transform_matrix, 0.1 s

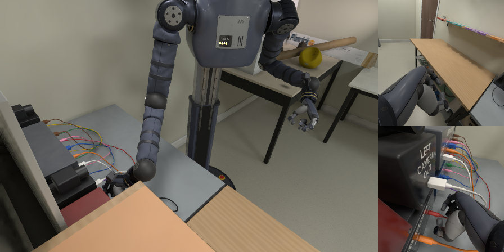R 410 -498 58, 31 -37 -87, -87 -49 -10, 10, tips 18 29 107, 18 65 108, 7 43 74, -10 40 65, -22 39 57. L 336 240 269, 19 -74 -64, -97 -25 0, 11, tips 18 -29 107, 17 -65 108, 6 -43 74, -10 -40 66, -21 -39 59. Base. Camera 952 -365 786, -78 21 -59, 22 97 6
right matrix: 0.388 -0.868 0.310 0.410 -0.789 -0.486 -0.375 -0.498 0.476 -0.099 -0.874 0.058; gripper: 0.010; thumb: 0.018 0.029 0.107; index: 0.018 0.065 0.108; middle: 0.007 0.043 0.074; ring: -0.010 0.040 0.065; little: -0.022 0.039 0.057
left matrix: 0.156 -0.969 0.190 0.336 -0.625 -0.245 -0.741 0.240 0.765 -0.003 -0.644 0.269; gripper: 0.011; thumb: 0.018 -0.029 0.107; index: 0.017 -0.065 0.108; middle: 0.006 -0.043 0.074; ring: -0.010 -0.040 0.066; little: -0.021 -0.039 0.059
base: 0.000 0.000 0.000

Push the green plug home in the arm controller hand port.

right matrix: 0.419 -0.852 0.315 0.403 -0.775 -0.516 -0.364 -0.477 0.473 -0.091 -0.876 0.066; gripper: 0.011; thumb: 0.018 0.029 0.106; little: -0.021 0.039 0.059
left matrix: 0.156 -0.969 0.190 0.336 -0.625 -0.246 -0.741 0.240 0.765 -0.003 -0.644 0.269; index: 0.017 -0.066 0.108; middle: 0.006 -0.044 0.074; ring: -0.010 -0.041 0.066
